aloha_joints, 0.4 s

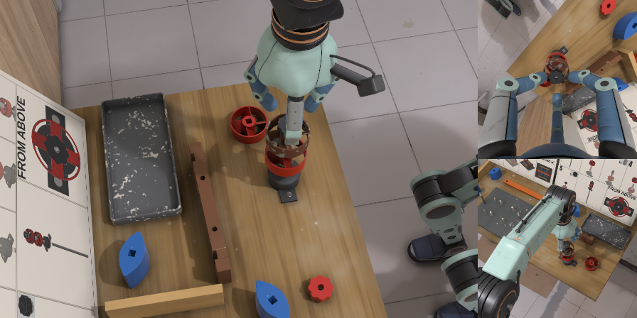R joints -4 20 78 -1 72 -11, 523 34 1034, 0 0 -100, 97 26 0, 40, tips 0 -27 146, 25 14 146, -25 14 146. Torso joints 205. Base. Camera 681 464 1684, -10 -50 -86, -97 22 -1
[-0.067, 0.346, 1.354, -0.012, 1.263, -0.194, 0.28, 0.000, -0.027, 0.146, 0.025, 0.014, 0.146, -0.025, 0.014, 0.146, 0.205, 0.000, 0.000, 0.000]

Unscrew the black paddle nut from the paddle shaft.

[-0.063, 0.359, 1.405, -0.012, 1.197, -0.191, 0.29, 0.000, -0.029, 0.147, 0.025, 0.014, 0.147, -0.025, 0.014, 0.147, 0.205, 0.000, 0.000, 0.000]
